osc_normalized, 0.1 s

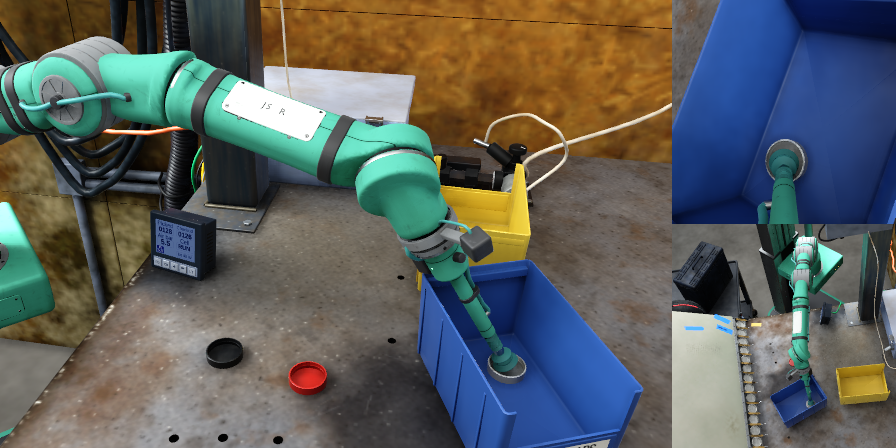R 611 -701 918, 40 -32 -86, -92 -16 -37, 40. Camera 90 -1052 1473, 50 70 -51, 82 -58 1

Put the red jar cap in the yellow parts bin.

[-0.020, 0.007, 0.104, -0.016, -0.009, 0.000, -1.00]
